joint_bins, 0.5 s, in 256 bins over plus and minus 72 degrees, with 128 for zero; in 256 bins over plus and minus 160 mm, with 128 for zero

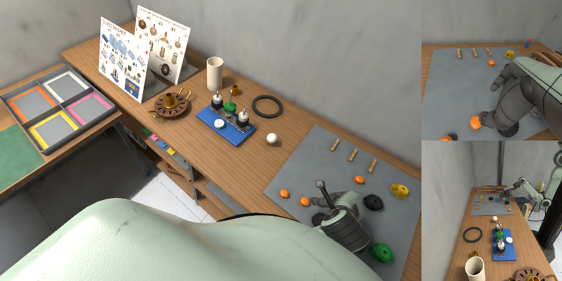R joints 24 -5 137 12 -89 26, 505 -93 101, 25 35 -90, 81 -59 0, 34, tips 19 19 149, 20 92 150, 8 53 89, -13 48 80. Torso joints 658. Base. Camera 83 48 767, 42 38 -82, 67 -74 0

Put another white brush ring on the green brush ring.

165 139 114 156 119 96 75 128 128 128 128 128 128 128 128 128 128 128 128 128 128 128 128
